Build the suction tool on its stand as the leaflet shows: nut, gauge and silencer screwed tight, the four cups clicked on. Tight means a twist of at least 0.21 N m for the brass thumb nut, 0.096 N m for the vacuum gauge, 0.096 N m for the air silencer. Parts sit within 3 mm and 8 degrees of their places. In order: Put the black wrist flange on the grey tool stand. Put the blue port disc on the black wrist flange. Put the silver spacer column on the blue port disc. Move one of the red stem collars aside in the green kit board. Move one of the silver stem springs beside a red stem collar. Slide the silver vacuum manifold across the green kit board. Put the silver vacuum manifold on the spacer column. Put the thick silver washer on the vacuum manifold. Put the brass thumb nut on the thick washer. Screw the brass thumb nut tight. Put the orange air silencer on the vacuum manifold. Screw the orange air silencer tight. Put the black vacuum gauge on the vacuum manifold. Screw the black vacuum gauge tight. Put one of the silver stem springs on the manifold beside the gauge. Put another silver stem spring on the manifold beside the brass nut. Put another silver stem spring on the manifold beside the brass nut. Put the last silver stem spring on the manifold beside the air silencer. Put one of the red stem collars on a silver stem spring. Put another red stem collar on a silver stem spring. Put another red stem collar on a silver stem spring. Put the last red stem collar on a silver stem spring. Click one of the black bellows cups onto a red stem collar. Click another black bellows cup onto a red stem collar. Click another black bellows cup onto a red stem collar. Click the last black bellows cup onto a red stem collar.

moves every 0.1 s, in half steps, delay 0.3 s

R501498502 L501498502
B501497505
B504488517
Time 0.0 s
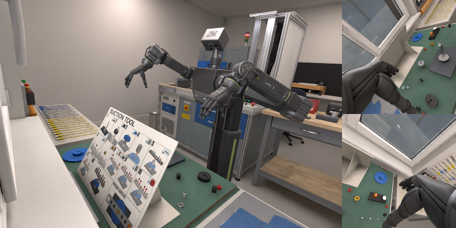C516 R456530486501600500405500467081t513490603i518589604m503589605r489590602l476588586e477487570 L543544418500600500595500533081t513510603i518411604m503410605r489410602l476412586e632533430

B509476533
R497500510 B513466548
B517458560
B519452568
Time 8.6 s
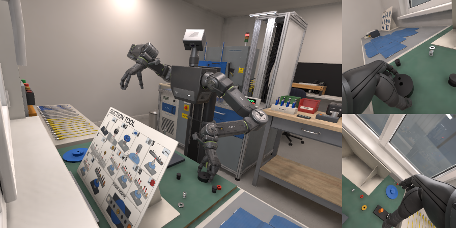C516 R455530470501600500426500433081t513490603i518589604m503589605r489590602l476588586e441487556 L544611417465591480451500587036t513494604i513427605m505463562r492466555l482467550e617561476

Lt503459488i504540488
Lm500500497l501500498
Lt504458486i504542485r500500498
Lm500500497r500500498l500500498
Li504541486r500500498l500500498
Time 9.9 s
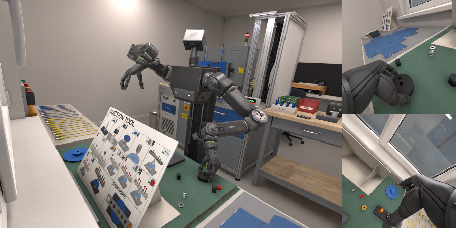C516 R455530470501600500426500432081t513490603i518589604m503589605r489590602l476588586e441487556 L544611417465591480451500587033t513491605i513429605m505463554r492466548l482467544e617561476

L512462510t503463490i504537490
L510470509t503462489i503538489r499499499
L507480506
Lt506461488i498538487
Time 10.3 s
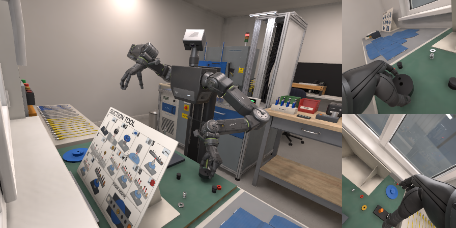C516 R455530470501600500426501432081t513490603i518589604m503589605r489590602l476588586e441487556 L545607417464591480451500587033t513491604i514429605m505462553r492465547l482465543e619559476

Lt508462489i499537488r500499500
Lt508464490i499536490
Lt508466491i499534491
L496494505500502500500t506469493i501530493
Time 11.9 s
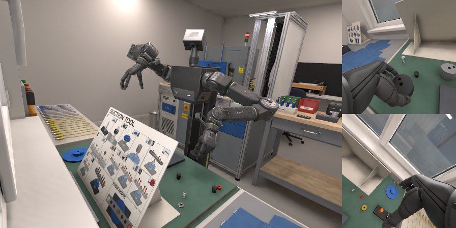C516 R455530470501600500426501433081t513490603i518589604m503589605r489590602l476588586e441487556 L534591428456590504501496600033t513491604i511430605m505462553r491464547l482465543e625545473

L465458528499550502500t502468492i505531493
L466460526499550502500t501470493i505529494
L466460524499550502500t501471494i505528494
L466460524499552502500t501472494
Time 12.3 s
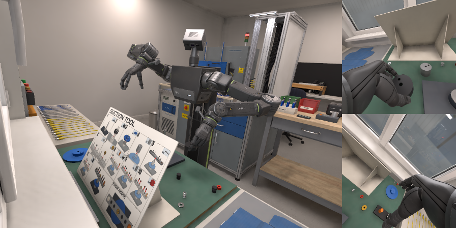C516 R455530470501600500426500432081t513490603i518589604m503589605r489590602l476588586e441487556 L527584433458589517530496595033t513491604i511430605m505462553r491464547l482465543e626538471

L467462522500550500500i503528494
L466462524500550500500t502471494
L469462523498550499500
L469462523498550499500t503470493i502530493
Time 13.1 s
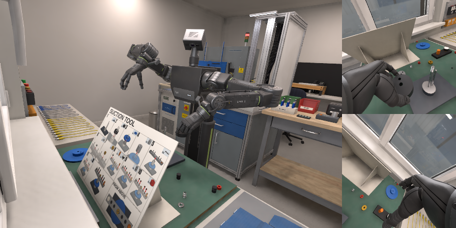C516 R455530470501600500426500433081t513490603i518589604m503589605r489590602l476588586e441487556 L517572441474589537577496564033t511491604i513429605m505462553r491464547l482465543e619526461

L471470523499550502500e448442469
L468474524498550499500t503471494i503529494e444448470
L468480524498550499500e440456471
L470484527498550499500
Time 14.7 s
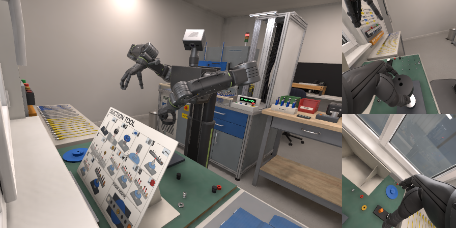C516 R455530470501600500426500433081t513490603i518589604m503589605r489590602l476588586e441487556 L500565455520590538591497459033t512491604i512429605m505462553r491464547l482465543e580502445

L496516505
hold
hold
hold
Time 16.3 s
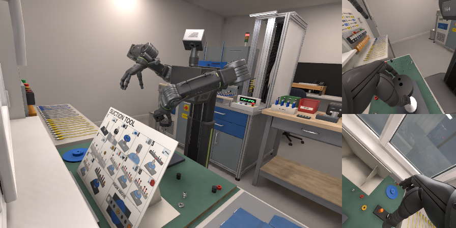C516 R455530470501600500426500433081t513490603i518589604m503589605r489590602l476588586e441487556 L497568458527591532579498439033t512491604i512429605m505462553r491464547l482465543e569502444

L503508503
L501506502e489498501
L499508502e489498501
L499506502e489498501
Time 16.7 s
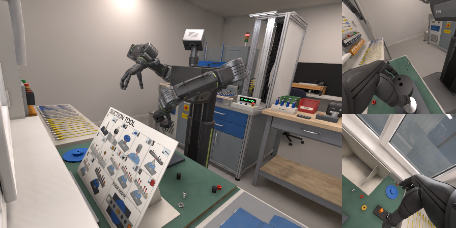C516 R454530470501600500426501433081t513490603i518589604m503589605r489590602l476588586e441487556 L498570458529591531574500432033t512491604i512429605m505462553r491464547l482465543e566501444

L499508502e489498501
hold
hold
hold
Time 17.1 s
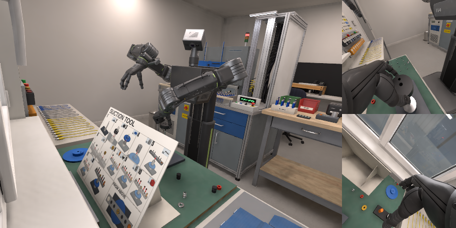C516 R455530470501600500426500432081t513490603i518589604m503589605r489590602l476588586e441487556 L498571458529590531574500432033t512491604i512429605m505462553r491464547l482465543e565501444

hold
L499512504e492504500
L501524504e481502501
L501528502e479498502
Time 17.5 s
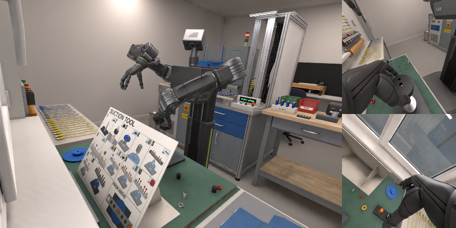C516 R455530470501600500426500433081t513490603i518589604m503589605r489590602l476588586e441487556 L498572458529591531574500432033t512491604i512429605m505462553r491464547l482465543e565501444

L501522502e481496503
L499514502e485498502
L501514504e485502500
L503522505e481502501
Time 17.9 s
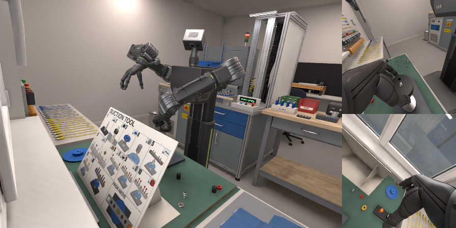C516 R455530470501600500426501433081t513490603i518589604m503589605r489590602l476588586e441487556 L498576458529590531574500432033t512491604i512429605m505462553r491464547l482465543e563501444

L503522505t501470494i504529494e481502501
L501516502e485500502
hold
hold
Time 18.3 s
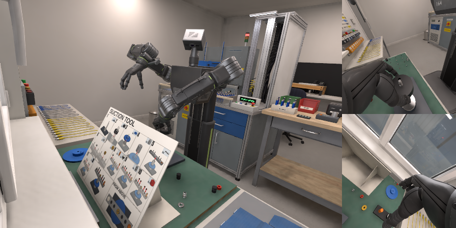C516 R455530470501600500426500433081t513490603i518589604m503589605r489590602l476588586e441487556 L498579458529590531573500432033t512491604i512429605m505462553r491464547l482465543e561500444

Lt504468493i502531493
Lt504468492i502532492
Lt505468492
Lt502483498i500517498
Lt499500500i501500500
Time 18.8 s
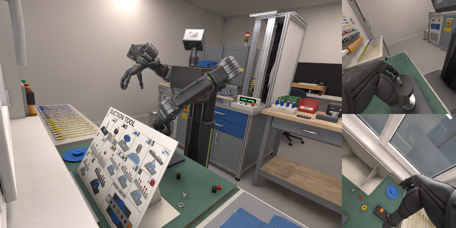C516 R455530470501600500426500432081t513490603i518589604m503589605r489590602l476588586e441487556 L498580458529591531574500432033t510491604i514429606m505462553r491464547l482465543e559500445

Lt499501500i500499500
Lt500501500i501498500
Lt500501500i500498500
Lt500502500i500498500
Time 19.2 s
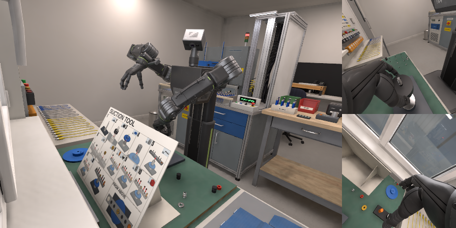C516 R455530470501600500426500433081t513490603i518589604m503589605r489590602l476588586e441487556 L498580458529591531574500432035t510493604i514428605m505462553r491464547l482465543e559500445

Lt501509500i499492500m500501504r500500503l500500501
Lt502507500i499494500m500502506r500501504l501502505
Li499497500m500501507r500502506l500501503
Lt502501500m500500505r500501503l501501505
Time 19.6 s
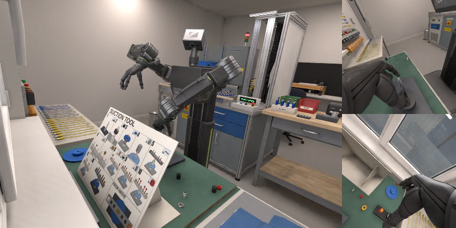C516 R455530470501600500426500433081t513490603i518589604m503589605r489590602l476588586e441487556 L498580458529591531574500432038t510495604i514426605m505462553r491464547l482465543e559500445

Lm500499504r500500503
Lt501499500r500500502l501501503
Ll500500501
Ll500500501
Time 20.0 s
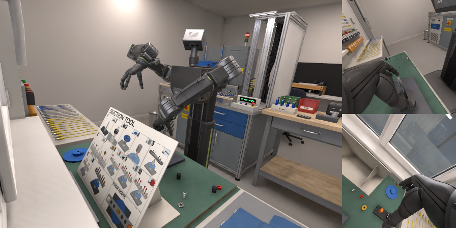C516 R455530470501600500426500432081t513490603i518589604m503589605r489590602l476588586e441487556 L498580458529591531574500432046t512501604i513421606m505464560r492465552l482467548e559500445

Lr500501501
hold
L499496502
L496480501
L491462495e506500500
L489448493e513504497
L488442490e515502498
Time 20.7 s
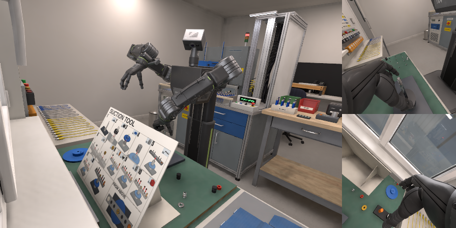C516 R455530470501600500426500432081t513490603i518589604m503589605r489590602l476588586e441487556 L498580458529591531574500432045t513500604i513421606m505463562r492466555l482467550e559500445

L491430493
L495416496
L498402501
L499402504
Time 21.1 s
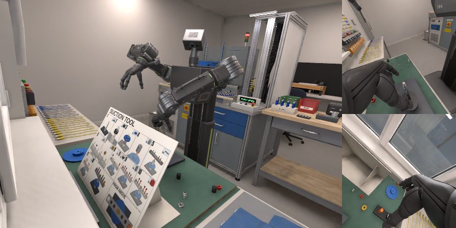C516 R455530470501600500426500433081t513490603i518589604m503589605r489590602l476588586e441487556 L496573456529591531574500432045t513500604i513421606m505463562r492466555l482467550e561500445

L500428506
L501460504500502500500
hold
hold
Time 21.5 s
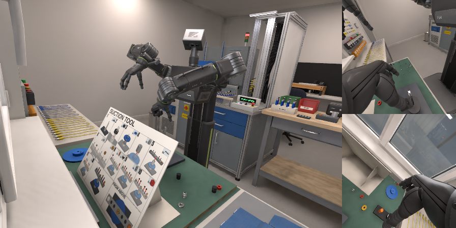C516 R455530470501600500426501432081t513490603i518589604m503589605r489590602l476588586e441487556 L495559456529591531574500432045t513500604i513421606m505463562r492466555l482467550e564495446

hold
hold
L501498502
L507496498497496497500
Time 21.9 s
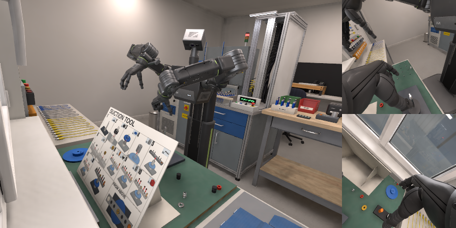C516 R455530470501600500426501433081t513490603i518589604m503589605r489590602l476588586e441487556 L495554456529591531573500432045t513500604i513421606m505463562r492466555l482467550e565493446

L516492486491490495500
L531486471486482490500
L546480455479474486500e540468513
L562472440476464483500e553462519
L577466432470456481500e568458525
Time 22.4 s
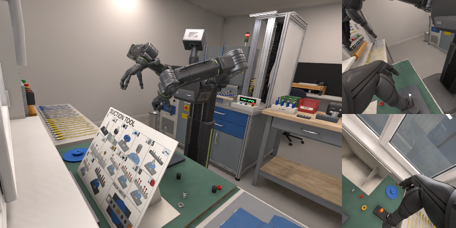C516 R455530470501600500426501432081t513490603i518589604m503589605r489590602l476588586e441487556 L496554455529591530574498433045t513500604i513421606m505463562r492466555l482467550e566492447

L589464427468446481500e585462530
L600462424467438483500e596468535
L608466426471432486500e605478539
L612470433474426489500
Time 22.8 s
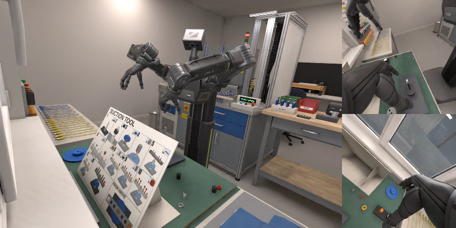C516 R455530470501600500426501432081t513490603i518589604m503589605r489590602l476588586e441487556 L505550446532592524584484449045t513500604i513421606m505463562r492466555l482467550e575487449

L609480443477424494500
L598490454482424499500
L582500465486426506500e601538538
L563508476490432512500e593556532
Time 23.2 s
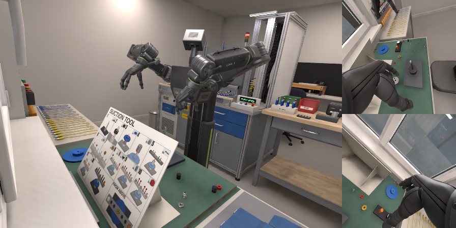C516 R455530470501600500426501432081t513490603i518589604m503589605r489590602l476588586e441487556 L522545433531593521595471486045t513500604i513421606m505463562r492466555l482467550e593483455

L539516488493438517500e580568524
L516520496497444520500e564572518
L493518504500452523500e545574508
L472514511501460525500e531576500
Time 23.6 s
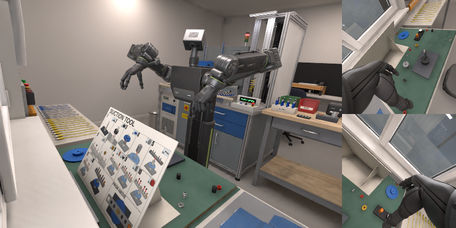C516 R455530470501600500426501432081t513490603i518589604m503589605r489590602l476588586e441487556 L536544426519595524592474529045t513500604i513421606m505463562r492466555l482467550e611488462

L458510515501468525500e517574492
L451504520501476525500e509566490
L449498521500482523500e498558485
L450494522500486521500e495548486
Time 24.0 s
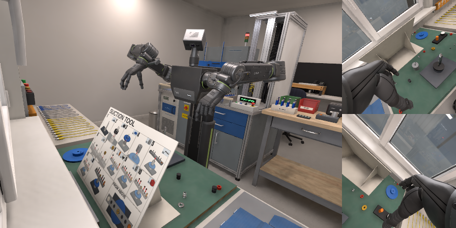C516 R455530470501600500426501432081t513490603i518589604m503589605r489590602l476588586e441487556 L537547425502597526583484553045t513500604i513421606m505463562r492466555l482467550e620499465

L455492521500490516500e492536485
L464492517501494513500e491528487
L476492512500496508500
hold
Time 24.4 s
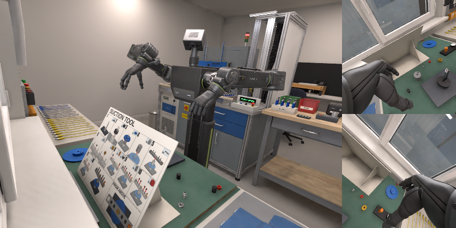C516 R455530470501600500426501433081t513490603i518589604m503589605r489590602l476588586e441487556 L529548427485596526576495564045t513500604i513421606m505463562r492466555l482467550e621509463

hold
hold
hold
B501502504
